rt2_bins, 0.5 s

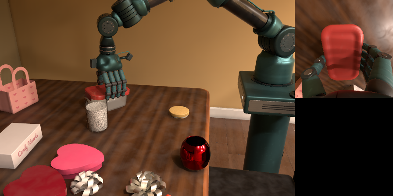R 680 303 80, 7 0 -100, -75 66 -5, 92, tips 0 -58 144, 35 52 146, 12 52 146, -12 52 146, -35 53 146. Camera 316 1294 508, 19 -89 -41, -98 -20 -2

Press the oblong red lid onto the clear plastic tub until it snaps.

0 134 130 125 131 141 127 99 128 131 127 128 128 128 128 128 128 128 128 128 128 128 129
